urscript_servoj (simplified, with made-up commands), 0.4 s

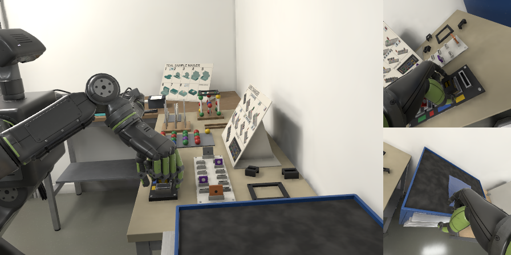R joints 105 72 -80 104 -109 89 -130, 492 -400 241, 0 1 -100, 93 -36 0, 36, tips 15 12 124, 15 81 125, 7 44 74, -10 40 66, -21 39 60. L joints 84 26 -91 116 46 -89 90, 459 32 51, 0 0 -100, -100 0 0, 33, tips 14 -13 124, 15 -79 125, 7 -44 65, -10 -42 57, -22 -41 52. Torso joints 381. Base. Camera 557 -1056 558, 1 96 -29, 100 -3 -6
right: servoj([1.8273, 1.2502, -1.3889, 1.8130, -1.8987, 1.5573, -2.2668])
right: rq_move(160)
right: set_thumb([0.015, 0.012, 0.124])
right: set_index([0.015, 0.081, 0.125])
right: set_middle([0.007, 0.044, 0.074])
right: set_ring([-0.010, 0.040, 0.066])
right: set_little([-0.021, 0.039, 0.060])
left: servoj([1.4622, 0.4561, -1.5961, 2.0206, 0.8046, -1.5487, 1.5774])
left: rq_move(167)
left: set_thumb([0.014, -0.013, 0.124])
left: set_index([0.015, -0.079, 0.125])
left: set_middle([0.007, -0.044, 0.065])
left: set_ring([-0.010, -0.042, 0.057])
left: set_little([-0.022, -0.041, 0.052])
set_torso([0.381])
set_base([0.000, 0.000, 0.0000])

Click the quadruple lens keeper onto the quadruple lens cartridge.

right: servoj([1.8300, 1.2492, -1.3875, 1.8108, -1.8970, 1.5603, -2.2688])
right: set_ring([-0.010, 0.041, 0.066])
left: servoj([1.4957, 0.4552, -1.5813, 2.0263, 0.8444, -1.5625, 1.5731])
left: rq_move(160)
left: set_thumb([0.015, -0.012, 0.124])
left: set_index([0.015, -0.082, 0.125])
left: set_middle([0.007, -0.044, 0.073])
left: set_ring([-0.010, -0.041, 0.064])
left: set_little([-0.021, -0.040, 0.058])
set_torso([0.380])
set_base([0.000, 0.000, 0.0001])
